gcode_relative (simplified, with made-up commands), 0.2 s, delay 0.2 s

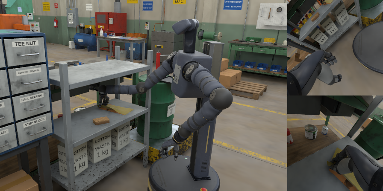R 624 -481 643, 22 -11 -97, -33 -94 3, 1, tips 15 35 126, 22 50 126, 3 51 126, -13 47 122, -27 49 109. L 205 300 612, -6 8 -99, -64 76 10, 44, tips 15 -17 124, 21 -76 125, 4 -76 125, -12 -77 122, -28 -79 109. Camera 561 1457 1375, -15 -94 -31, -99 15 4

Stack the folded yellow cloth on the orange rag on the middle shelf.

T1 G91 G1 X0.9 Y1.6 Z0.1 A0.0 B0.0 C0.0 S4.9
T1 M100 (thumb) -1.0 -18.5 3.5
T1 M100 (index) 1.4 19.0 3.0
T1 M100 (middle) 0.1 14.4 0.6
T1 M100 (ring) 0.0 11.1 0.0
T1 M100 (little) -1.6 11.8 1.0
T2 G91 G1 X0.0 Y0.0 Z0.0 A0.0 B0.0 C0.0 S43.7
